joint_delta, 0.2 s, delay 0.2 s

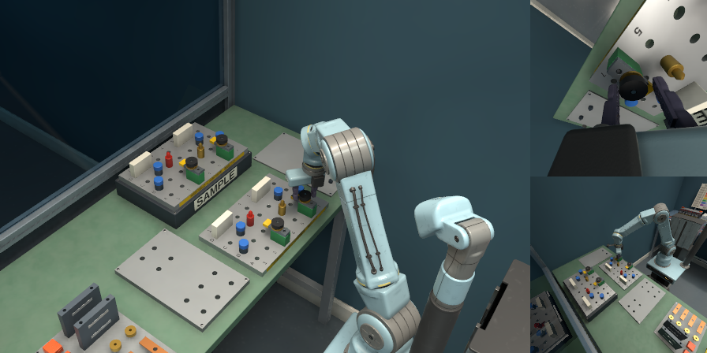R joints 12 26 -31 107 0 61 151, 438 -274 947, 0 0 -100, 63 78 0, 43. Torso joints 448. Base. Camera -135 823 2070, 42 -63 -66, -81 -58 4

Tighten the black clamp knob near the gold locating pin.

R592499622472435500158499 B500500500
